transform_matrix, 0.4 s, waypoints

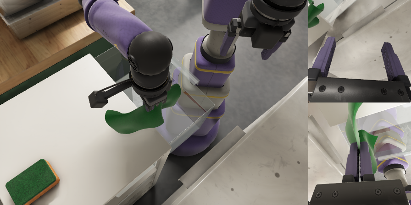R 346 -223 1016, -1 0 -100, -82 -57 1, 2. L 273 -52 1135, 0 0 -100, 0 100 0, 68. Camera 559 -212 1464, -44 0 -90, -9 100 5
right matrix: 0.575 -0.818 -0.010 0.346 -0.818 -0.575 0.004 -0.223 -0.009 0.006 -1.000 1.016; gripper: 0.002
left matrix: -1.000 -0.002 -0.001 0.273 -0.002 1.000 0.003 -0.052 0.001 0.003 -1.000 1.135; gripper: 0.068

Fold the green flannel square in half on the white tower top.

right matrix: 0.549 -0.836 0.005 0.354 -0.836 -0.549 -0.003 -0.227 0.005 -0.002 -1.000 1.016; gripper: 0.000
left matrix: -1.000 -0.002 -0.001 0.273 -0.002 1.000 0.001 -0.051 0.001 0.001 -1.000 1.135
